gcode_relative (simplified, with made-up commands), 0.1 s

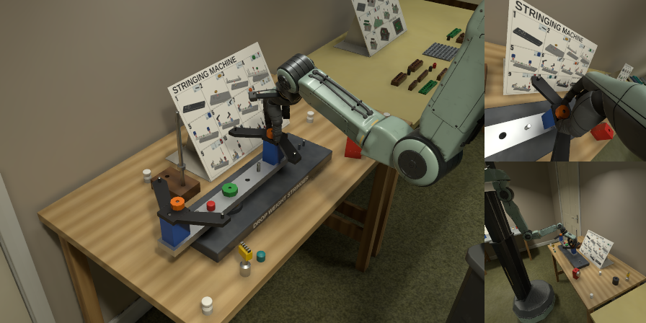R 599 154 185, 0 0 -100, 98 -19 0, 19, tips 15 29 149, 25 81 151, 8 54 83, -13 51 74. Base. Camera -418 601 895, 76 -27 -59, -33 -94 1

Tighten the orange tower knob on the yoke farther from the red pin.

G91 G1 X0.0 Y0.0 Z0.0 A0.0 B0.0 C0.0 S6.2
M100 (thumb) -4.0 3.7 0.1
M100 (index) 3.9 -4.4 0.1
